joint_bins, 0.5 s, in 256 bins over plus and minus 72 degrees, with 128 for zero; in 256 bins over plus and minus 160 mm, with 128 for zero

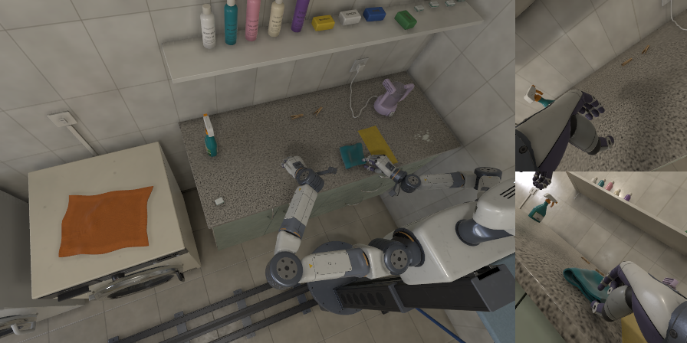R joints 35 56 -82 126 -42 -47 96, 480 -102 32, 61 28 -74, 67 32 67, 12, tips 15 27 125, 15 66 126, 6 43 74, -10 40 66, -22 39 60. L joints 110 81 -113 126 60 -53 57, 500 313 162, 8 -11 -99, -100 0 -9, 47, tips 15 -15 125, 21 -78 125, 4 -78 125, -13 -78 122, -28 -80 109. Torso joints 754. Base. Camera 123 729 1196, 37 -23 -90, -34 -94 10

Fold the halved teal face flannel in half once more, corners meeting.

131 125 128 123 131 130 128 34 128 128 128 128 128 128 128 128 128 128 128 128 128 128 128 128 128 128 128 128 128 128 127 128 128 128 128 128 128 128 128 128 128 128 128 128 128 128 128 128 128 128
